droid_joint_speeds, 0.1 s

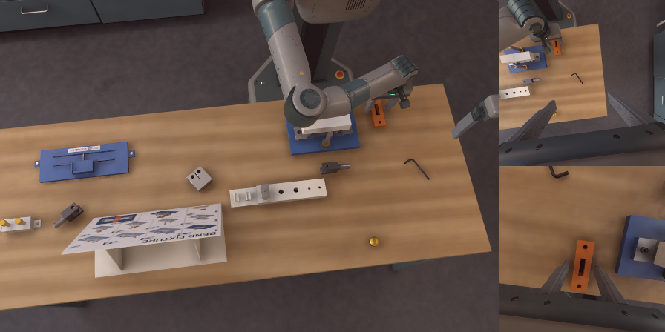R joints 86 -2 -100 111 -98 82 115, 393 128 28, 0 0 -100, -2 -100 0, 62. L joints 117 36 -94 81 -70 105 -133, 644 250 376, 0 0 -100, 0 100 0, 128. Torso joints 680. Base. Camera 1017 -410 1413, -32 4 -95, 12 99 0

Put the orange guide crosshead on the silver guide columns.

[-0.02, 0.00, -0.02, -0.01, -0.03, -0.01, -0.01, 0.52, 0.00, 0.00, 0.00, 0.00, 0.00, 0.00, 0.00, 0.00, 0.000, 0.000, 0.000, 0.00]
